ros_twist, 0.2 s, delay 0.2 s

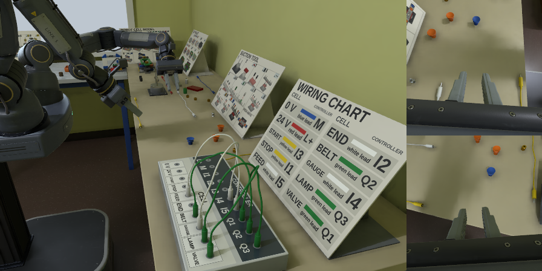R 422 -192 925, 61 20 -76, 31 -95 0, 26. L 592 54 926, 3 -65 -76, -100 -5 0, 26. Base. Camera 397 -1149 1267, 24 88 -42, 97 -26 0

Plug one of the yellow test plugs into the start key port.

right_twist: {linear: {x: 0.000, y: 0.001, z: 0.000}, angular: {x: 0.00, y: 0.00, z: 0.00}}
right_gripper: {position: 0.026}
left_twist: {linear: {x: 0.000, y: 0.001, z: 0.000}, angular: {x: 0.00, y: 0.00, z: 0.00}}
left_gripper: {position: 0.026}
cmd_vel: {linear: {x: -0.009, y: 0.208}, angular: {z: 0.00}}
